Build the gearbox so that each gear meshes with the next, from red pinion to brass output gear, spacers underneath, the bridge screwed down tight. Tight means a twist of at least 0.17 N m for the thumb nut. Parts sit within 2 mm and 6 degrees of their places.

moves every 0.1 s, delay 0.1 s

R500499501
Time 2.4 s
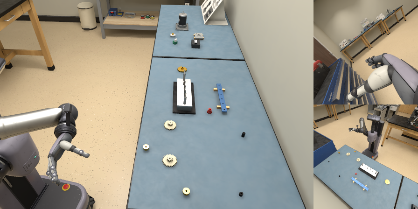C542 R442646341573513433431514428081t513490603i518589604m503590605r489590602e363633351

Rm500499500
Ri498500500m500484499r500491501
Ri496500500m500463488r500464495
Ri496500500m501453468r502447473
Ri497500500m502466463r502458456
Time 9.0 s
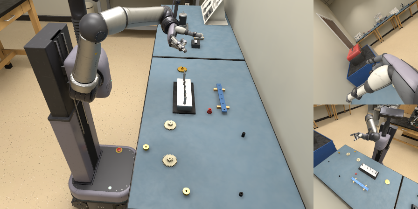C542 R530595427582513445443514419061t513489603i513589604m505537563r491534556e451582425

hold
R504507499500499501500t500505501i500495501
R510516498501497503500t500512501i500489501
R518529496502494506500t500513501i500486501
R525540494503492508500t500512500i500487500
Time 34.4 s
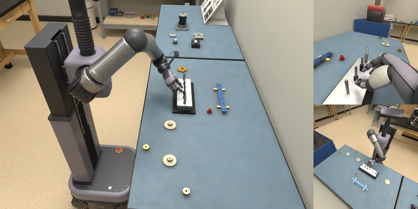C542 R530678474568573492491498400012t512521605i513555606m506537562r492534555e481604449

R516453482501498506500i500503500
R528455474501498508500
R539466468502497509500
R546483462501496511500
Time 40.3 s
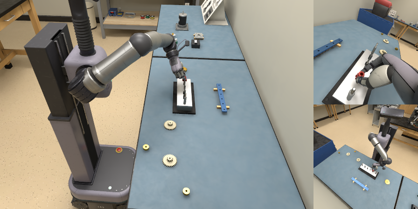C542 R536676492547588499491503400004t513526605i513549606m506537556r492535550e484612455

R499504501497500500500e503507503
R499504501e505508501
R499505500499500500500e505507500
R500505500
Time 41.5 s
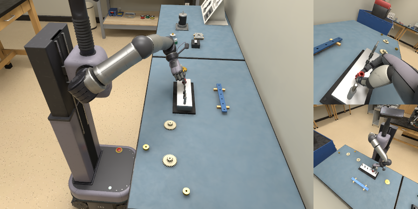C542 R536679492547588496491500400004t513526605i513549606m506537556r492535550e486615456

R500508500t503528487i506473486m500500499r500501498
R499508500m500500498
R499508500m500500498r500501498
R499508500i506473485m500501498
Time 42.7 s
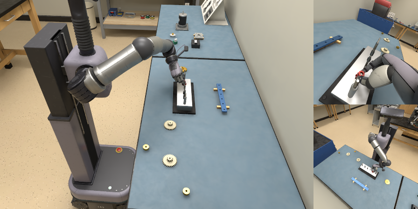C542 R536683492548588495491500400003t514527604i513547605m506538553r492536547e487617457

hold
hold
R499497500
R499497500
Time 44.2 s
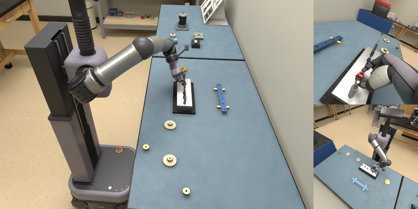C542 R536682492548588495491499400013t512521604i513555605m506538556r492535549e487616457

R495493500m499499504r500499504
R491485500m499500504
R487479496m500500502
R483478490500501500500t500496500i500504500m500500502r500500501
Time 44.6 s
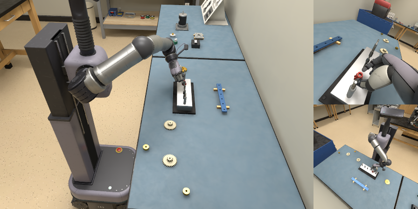C542 R535680492547588495491500400012t512521604i513557606m505536561r492534555e486615456

R481485476500503500500t500493500i500507500
R480493462500505499500t500494500
R480500450500506499500
R479504444500506500500
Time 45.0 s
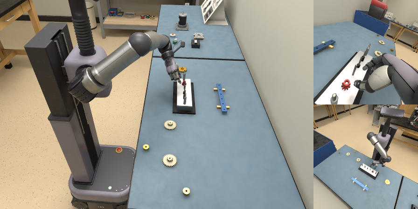C542 R529674486548588494489500401021t512516604i513563606m505536562r492534555e484608449

R478507441500506500500
R478507440500507500500
R478508440499507500500
R478507439499507500500
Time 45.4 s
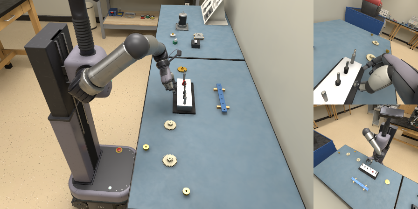C542 R522676466548587491482500402022t512515604i513564606m505536562r492534556e482603434

R478508440499507500500
R478507441500506500500
R480507446500506500500
R483506453500505500500
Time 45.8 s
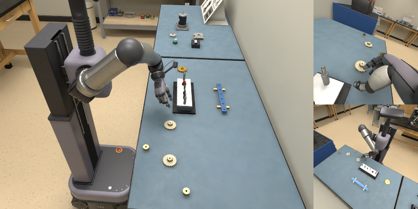C542 R515679445548587487475500403022t512515604i513564606m505536562r492534556e478600418

R487504465500504500500
R490503476499503500500
R494501487
hold
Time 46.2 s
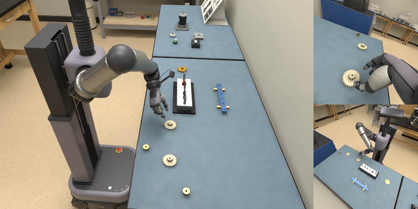C542 R510681432547587486471501404022t512515604i513564606m505536562r492534556e473599408

hold
hold
hold
R504506500
R508513498
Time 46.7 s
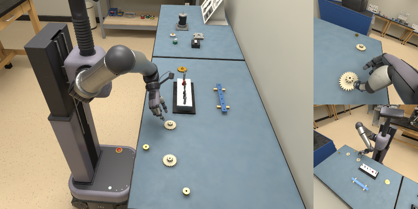C542 R509681430547587484469500405022t512515604i513564606m505536562r492534556e472599407

R510517498500501499500
R510517498
R508515498
R508514498
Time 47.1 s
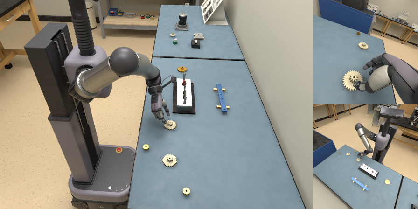C542 R512686429548587484469500405022t512515604i513564606m505536562r492534556e476602408

R507513498
R506511499t500505500i499495500
R504507499t500506500
Ri500494500
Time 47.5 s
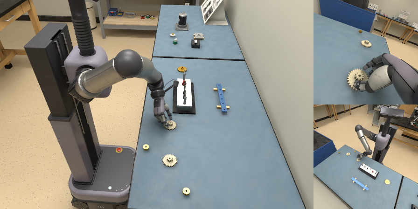C542 R515691428548586484468500405021t512516604i513563606m505536562r492534556e478605409

Rt500504500i500493500
Rt500504500i500493500
Rt500504500i501493500
Rt500504500i501493500
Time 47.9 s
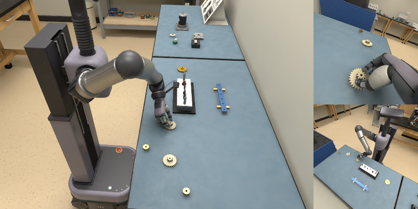C542 R516691428548586484468500405012t513521604i512556606m505536562r492534556e479605409

Rt500503499i501495498
Rt501508498i501491497m500500498r500500498
Rt501513496i502487495m500500497
Ri502488496r500500497
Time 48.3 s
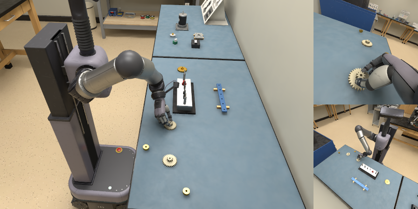C542 R516691428548586484469500405009t513522605i513552606m505536562r492534555e479605409

R499495501t501514496i502487496m500500497
R499487501r500500498
R499479505t501513497m500500497r500500498
R498472511500499500500
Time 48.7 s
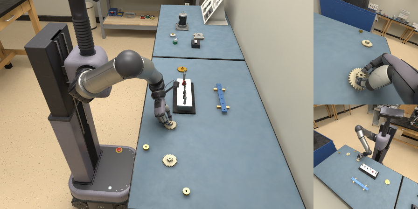C542 R516690428548586484469500405008t513524604i513551606m505536558r492534552e478604409

R496468522500498500500m500500497r500500498
R493465536500497500500
R492464546500497500500t502513496m500500498r500500498
R493464553500497500500
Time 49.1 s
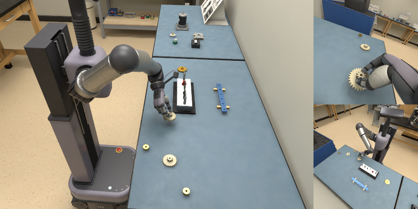C542 R514680434548586485470500405008t513524605i513551606m505537555r492534550e475600411

R499467556500496501500m500501498r500501498
R506471558501496500500
R516476558501496500500
R526483557501496500500
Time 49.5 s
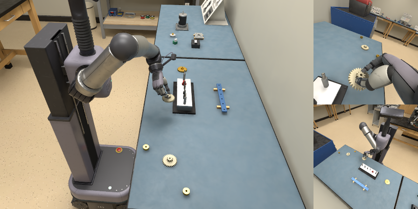C542 R514669452549586487474500403008t513524604i513551606m505537553r492535548e474596422

R534489554500496500500r500501499
R539494551500496500500
R539497545501496500500
R536499539501497499500
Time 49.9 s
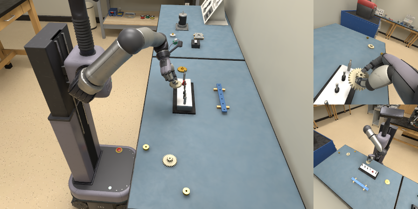C542 R524664471548587490478500402008t513524604i513551606m505537553r492535547e479599437

R528503529501497499500
R518508518
R510509509
hold
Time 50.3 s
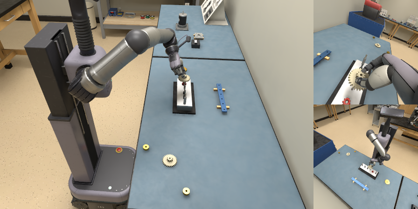C542 R534665482549587492481501402008t513524604i513551606m505537553r492536547e482605448

hold
hold
hold
R499501501499499500500
R499502501498498501500
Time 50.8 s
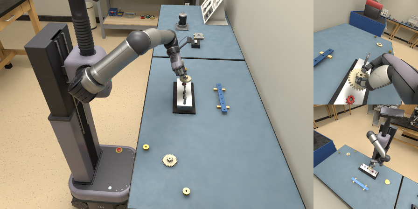C542 R536667483549587492482502402008t513524604i513551606m505537553r492536547e483606449

R499504501497498502500
R499504501
R500505500
R500505500
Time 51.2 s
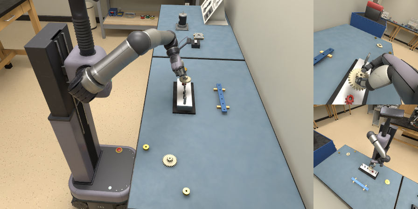C542 R535668483548587491483499401008t513524604i513551606m505537553r492536547e483607450

R500506500
R499505500
hold
hold
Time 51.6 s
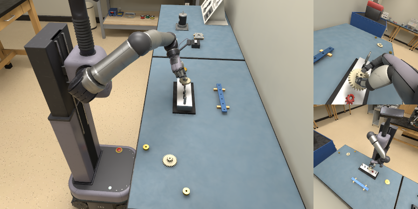C542 R535670483548587491483499401008t513524604i513551606m505537553r492536547e484608450

hold
R500507500
R500515500
R500521500
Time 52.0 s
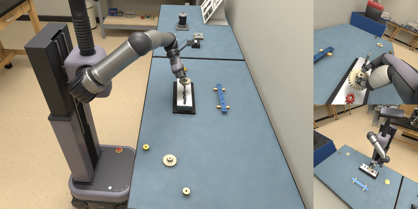C542 R535671483548587491483499401008t513524604i513551606m505537553r492536547e484608450

R499523500
R500520500
R500515500
R500511500
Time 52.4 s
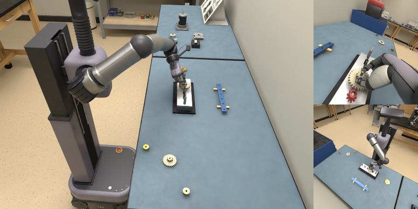C542 R535678483548587491484499401008t513524604i513551606m505537553r492536547e486611451

R500509500
R500506500
Rt501509498i502490497
Rt500503499i500497499
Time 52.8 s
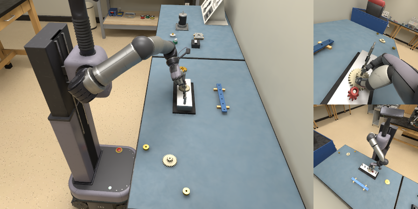C542 R535681483548587491483499401008t513524604i513551606m505537553r492536547e487613452

R500499500t500499500i500501500
Rt500498500i499502500
Rt501497500i500503500
Rt501496500i500504500
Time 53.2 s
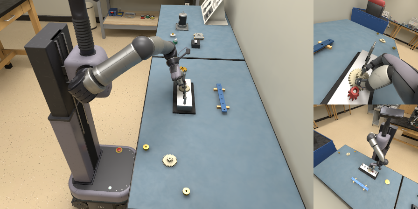C542 R536681483548587491484499401011t513522604i513553606m505537553r492536547e487613452

Rt500495500i500507500m500500502r500499504
Rt500498500i500505500m500499506r500499505
Rt499500500m500499507r500500506
R497496501m500499506r500499505
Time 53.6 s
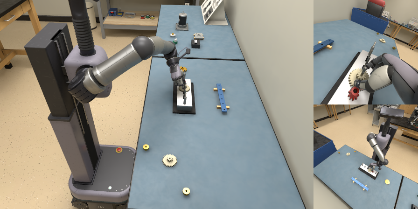C542 R536681483548587491483499401018t513517604i513560606m505537557r492535551e487613452

R493489501m500500504
R488482499r500499502
R485477494
R483480482500502500500t500497500i500503499
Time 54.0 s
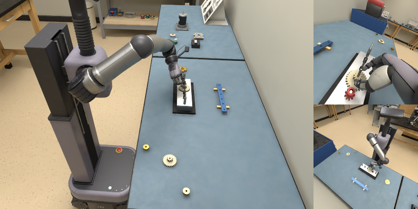C542 R534679483548587491484499401017t512518604i513560606m505536562r492534555e486611451

R483487467500504500500
R484496452500505500500i500503500
R485502442500506499500
R485504438500506499500
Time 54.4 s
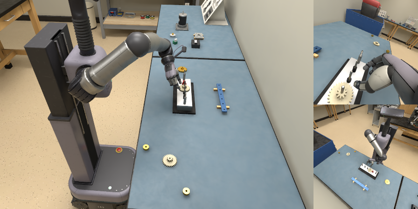C542 R528674471548587489480499402022t512516604i513564605m505536562r492534555e483605442

R484505436500506499500
R484505436500506500500
R484505436499506500500
R484505437499506500500
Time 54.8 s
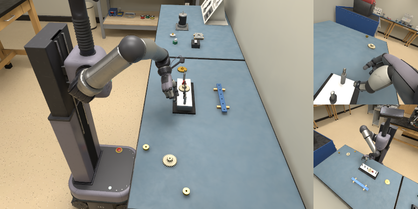C542 R523676450548587486473500404022t512515604i513564606m505536562r492534555e480600426

R484505437500506500500
R484505437500506500500
R484505437500506500500
R484505437499507499500
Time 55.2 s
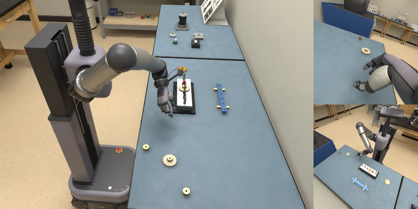C542 R518677428547586483467500406022t512515604i513564606m505536562r492534555e473599409

R484505437499507499500
R484505437500506499500
R484505437500506500500
R485505441500506500500e463516459
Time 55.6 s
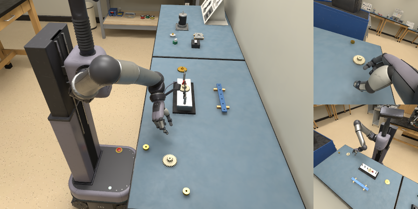C542 R513679406547586480460500408022t512515604i513564606m505536562r492534555e462600394

R487505446499506500500
R489504456
R492502468499503499500
R495501480
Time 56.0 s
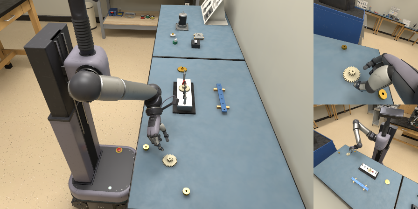C542 R508681388546586477455500411022t512515604i513564606m505536562r492534555e450606381

hold
R499499497499501500500
R500499500
hold
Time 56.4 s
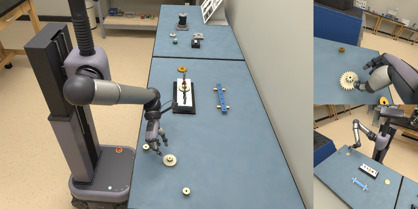C542 R507681384546586476454500411022t512515604i513564606m505536562r492534555e446607378

hold
R504506499
R507512497
R510516495
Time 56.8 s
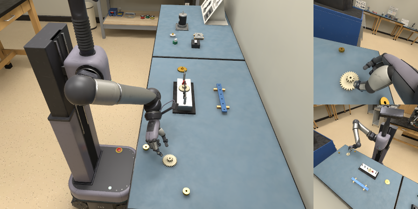C542 R508682384546585476453500411022t512515604i513564606m505536562r492534555e447607379

R510516495
R509515496
R507514497
R507513498
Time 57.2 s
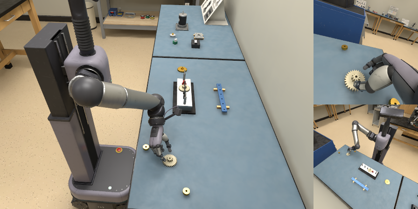C542 R511688382546586476453500412022t512515604i513564606m505536562r492534555e452609379

R506511498t500505500i500495500
R504507499t500506500i500494500
R502503500i500494500
Rt500504500i500494500
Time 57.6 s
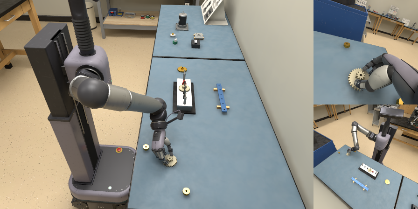C542 R513692381546586476453500411015t512520604i513559606m505536562r492534555e455611379

Rt500504500i500494500
Rt500504500i500494500
Rt500504500i500494500
Rt500503499i500495498
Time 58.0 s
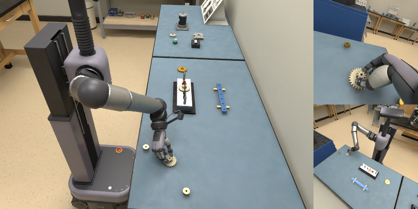C542 R513692381546585476454500411010t513523605i513554606m505536562r492534555e455611380

Rt501508498i502491497m500500498r500500499
Rt501513496i502487495m500500497r500500497
Ri502488496
R500495501t501514496i502487496m500500497
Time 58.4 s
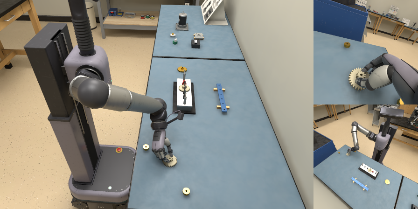C542 R513692381546586476454500411008t513524604i513552605m505537560r492534553e455611380

R500487501r500500498
R501478505t501513497m500500497r500500498
R502471512500499500500
R505467524500498500500m500500497r500500498
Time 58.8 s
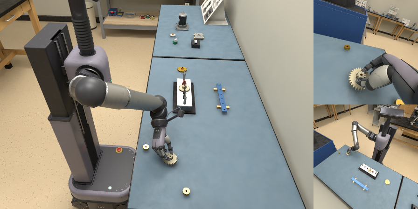C542 R513687382546585476454500411007t512524604i513552605m505537557r492534551e454610380

R507465536500496500500
R510465547500495500500
R511464552500494500500m500501498r500501498
R512465556500494500500
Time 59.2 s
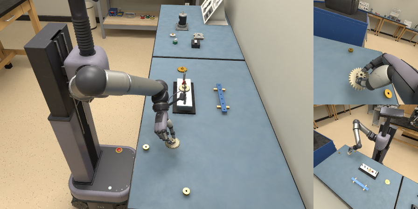C542 R516676394547585478458500409007t512524605i513552605m506537554r492534549e454604385

R513468558500493500500
R513472560500493501500
R513476562501493501500t502513496r499501499
R514480563501493500500
